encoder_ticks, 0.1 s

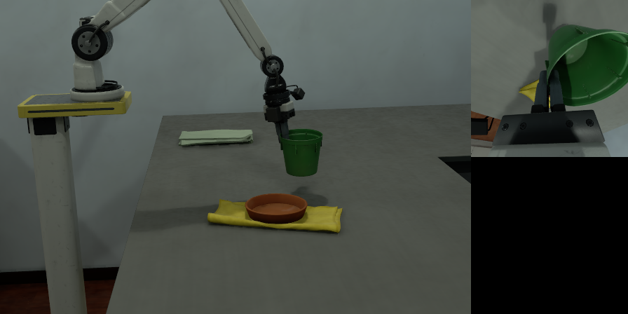R joints 3 45 104 -5 23 -54, 582 -31 149, 14 -4 -99, 82 -56 14, 2. Camera 396 -1712 571, 3 96 -27, 100 -4 -3
2081,2557,3233,1987,2308,1432,2

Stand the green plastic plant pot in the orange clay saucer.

2144,2542,3269,1946,2299,1509,0
